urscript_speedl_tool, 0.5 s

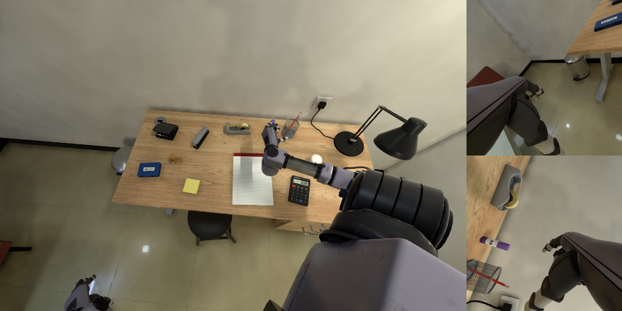R 218 715 502, 70 26 66, -64 -18 75, 65, tips 15 -8 124, 25 101 125, 5 44 74, -11 40 66, -27 38 59. L -493 817 -145, 0 100 0, 81 0 -58, 96, tips 15 12 123, 26 -105 124, 5 -106 125, -16 -106 122, -40 -102 103. Base. Head -54 63. Camera 928, 0 89 45, 100 0 0

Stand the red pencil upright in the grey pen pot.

halt
